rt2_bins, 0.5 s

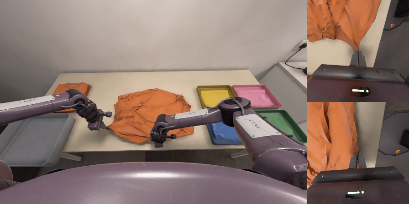R 345 -33 43, 21 2 -98, -98 -8 -21, 5. L 397 311 138, 0 0 -100, -100 0 0, 2. Base. Head 0 55. Camera 127 -15 794, 57 1 -82, 0 -100 -1

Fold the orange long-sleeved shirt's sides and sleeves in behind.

0 137 121 162 127 135 116 240 128 128 128 128 128 128 245 128 128 128 128 128
